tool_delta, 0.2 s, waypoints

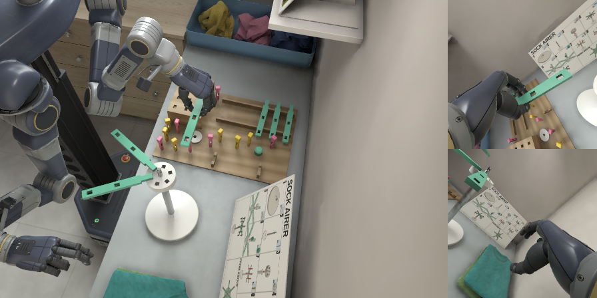R -331 848 188, 56 81 -17, 82 -57 0, 70, tips 15 4 125, 24 89 126, 6 89 125, -10 40 66, -21 39 60. L -48 734 562, 3 100 0, -97 3 25, 16, tips 15 -29 124, 23 -60 125, 6 -60 125, -10 -43 56, -22 -42 51. Base. Camera 1893, 3 86 51, 100 -3 0

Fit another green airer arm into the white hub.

R500500500500500499501t500499500i500500500m500500500r500500499l500500500 L595507499497501500486t503468486i497517493m500515493r500499500l500500500 B501500500
